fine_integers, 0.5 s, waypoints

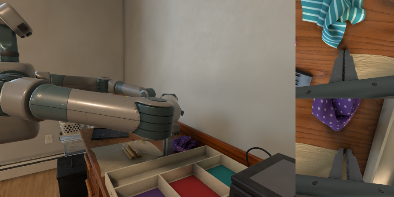R 637 -286 13, 1 0 -100, -6 -100 0, 9. L 651 -80 13, 0 0 -100, 21 -98 0, 2. Base. Camera 158 -876 423, 52 84 -18, 85 -52 2
63740,-28613,1324,31374,-925,81,915,65070,-7967,1328,31236,3307,-34,187,0,0,0

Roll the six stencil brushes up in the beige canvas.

63778,-28291,914,31384,-925,64,416,65130,-7875,1233,31266,3317,-18,193,0,0,0
